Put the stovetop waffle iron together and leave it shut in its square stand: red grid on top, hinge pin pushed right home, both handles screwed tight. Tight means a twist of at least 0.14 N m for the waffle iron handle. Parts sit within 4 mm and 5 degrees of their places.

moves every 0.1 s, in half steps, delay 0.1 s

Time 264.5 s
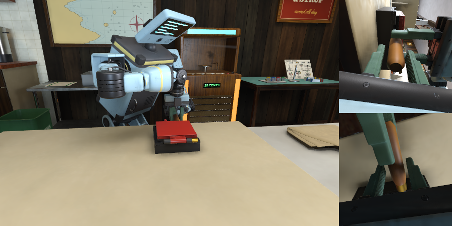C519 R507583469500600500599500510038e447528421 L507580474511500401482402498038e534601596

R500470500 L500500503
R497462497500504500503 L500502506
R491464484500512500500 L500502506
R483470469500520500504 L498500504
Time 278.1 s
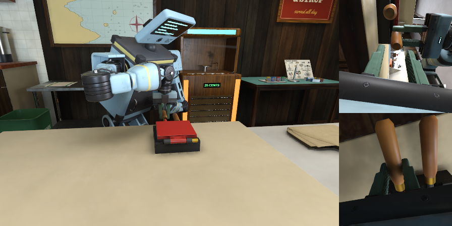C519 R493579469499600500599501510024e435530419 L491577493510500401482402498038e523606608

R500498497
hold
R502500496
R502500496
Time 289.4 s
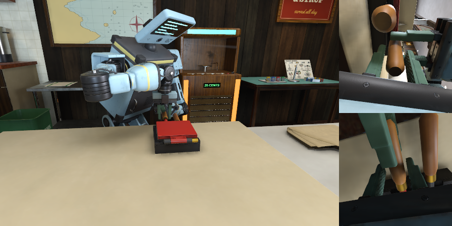C519 R493579468499600500600501510038e435530418 L493577473511499401482402499033e521606590

L500500500500500500497
hold
L500500500500500500497
hold
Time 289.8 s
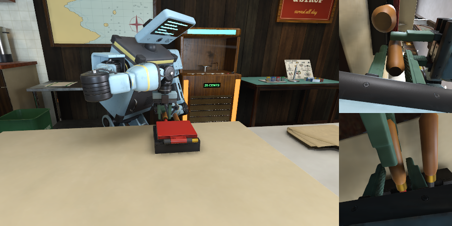C519 R493579468499600500600501510038e435530418 L493577472511499401482402499027e521606590

L500500500500500500497
hold
L500500500500500500497
hold
hold
L500500500500500500497
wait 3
L500500500499500493500
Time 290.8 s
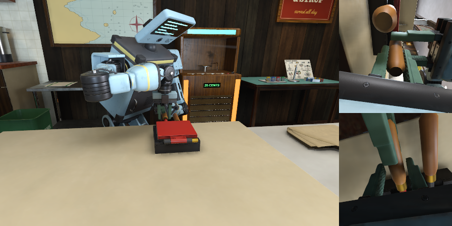C519 R493579468499600500600501510038e434530418 L493577472511500401482402499024e521606590

L500500500501500480500
L500498500503500473500
L500500500503500470500
L500500500502500469500
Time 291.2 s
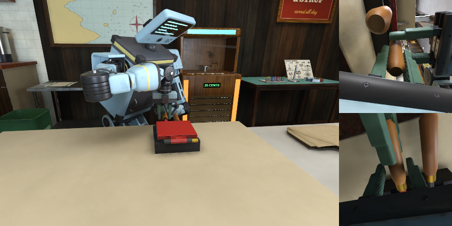C519 R493579468499600500600501510038e434530418 L493577472511500401468405497024e524604589

L500498500502500469500
L500498500503500470500
L500498500503500470500
L500498500503500470500
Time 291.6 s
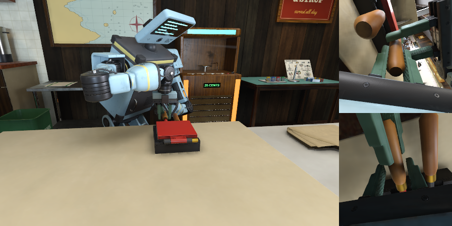C519 R493579468499600500600501510038e434530418 L493577472511500401447416495024e529602587

L500500500503500470500
L500500500502500469500
L500500500502500469500
L500498500503500470500
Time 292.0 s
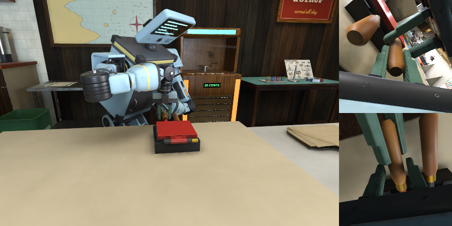C519 R493579468499600500600501510038e435530418 L493577472511499401428431493024e534600584

L500498500502500472500
L500500500502500472500
L500498500503500470500
L500498500503500470500
